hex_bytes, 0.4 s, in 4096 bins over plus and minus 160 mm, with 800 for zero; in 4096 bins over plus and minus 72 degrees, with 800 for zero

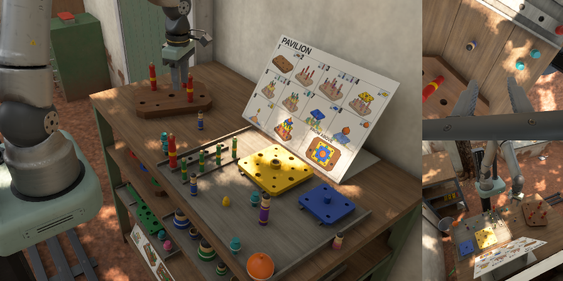R -88 485 958, 0 100 1, -39 1 -92, 42. Base. Camera 1533, 0 59 81, 100 0 0

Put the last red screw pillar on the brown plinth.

87496A7FF7F880362B9E4800800800
